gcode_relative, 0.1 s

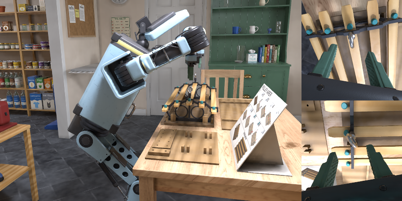R 391 1 1025, 0 0 -100, -1 100 0, 50. L 502 551 1026, 0 0 -100, 81 -58 0, 50. Base. Camera 198 -1473 1250, -2 97 -23, 100 1 -2

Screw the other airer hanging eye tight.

T1 G91 G1 X-0.2 Y0.0 Z0.7
